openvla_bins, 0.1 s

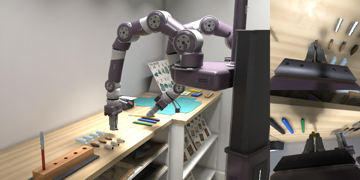R 80 135 1622, -69 67 25, -16 20 -97, 10. L -110 193 1513, 0 98 21, -48 18 -86, 10. Base. Camera 1396, 0 -98 -20

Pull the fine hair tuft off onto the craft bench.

128 128 128 128 128 128 1 128 133 128 128 128 128 21 128 128 128
